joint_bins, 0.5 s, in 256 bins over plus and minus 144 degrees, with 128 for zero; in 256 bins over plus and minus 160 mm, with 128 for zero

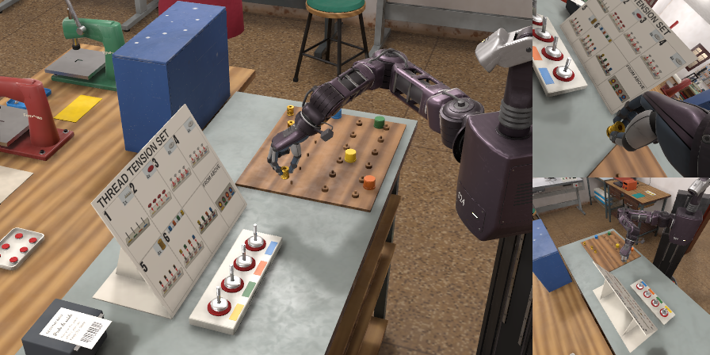R joints 79 86 -74 127 62 -73 57, 432 -325 117, 0 0 -100, 98 -20 0, 11, tips 13 28 104, 20 52 105, 4 52 104, -9 36 47, -18 35 43. Torso joints 606. Base. Camera 834 1130 1127, -19 -80 -57, -97 25 -2

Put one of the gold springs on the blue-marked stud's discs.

135 108 122 119 126 123 133 1 127 125 130 128 130 128 129 129 130 128 128 128 128 128 128 126 128 128 128
